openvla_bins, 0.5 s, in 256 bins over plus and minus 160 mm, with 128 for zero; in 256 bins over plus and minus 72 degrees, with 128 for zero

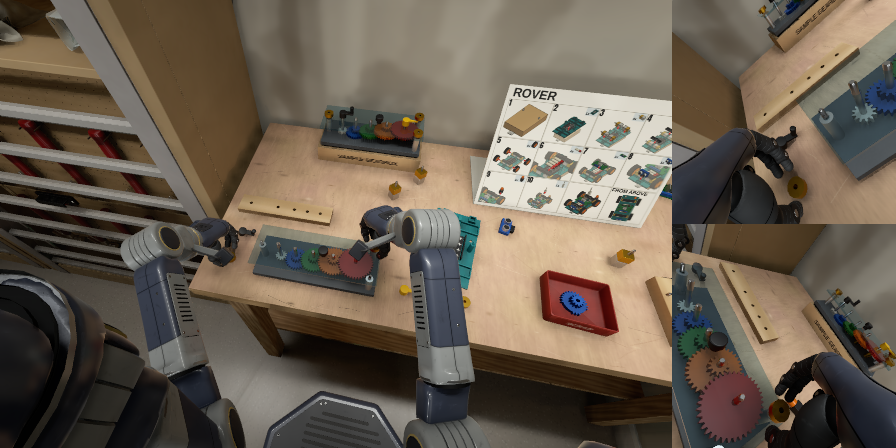R 86 46 699, 1 57 82, -36 -76 54, 34, tips 15 22 124, 24 71 125, 6 71 125, -10 40 66, -22 39 60. L -258 68 747, 0 57 82, -21 80 -56, 34, tips 15 -23 125, 24 -71 125, 6 -72 126, -10 -40 66, -21 -39 60. Base. Head 12 55. Camera 685, 0 -57 -82

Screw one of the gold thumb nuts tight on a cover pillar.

128 128 128 128 72 46 91 128 128 128 128 128 128 128 128 128 128 128 128 128 128 128 128 128 128 128 128 128 90 128 128 128 128 128 128 128 128 128 128 128 128 128 128 128 128 128 128 128 128
